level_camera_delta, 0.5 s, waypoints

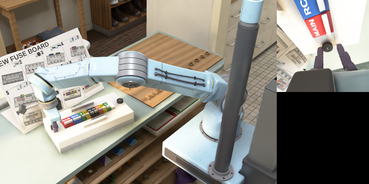R -333 865 987, 0 100 1, 46 1 -89, 34. Base. Camera 948, -1 59 81, 100 1 0

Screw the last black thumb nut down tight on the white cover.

R536407500500498500538 B500500500
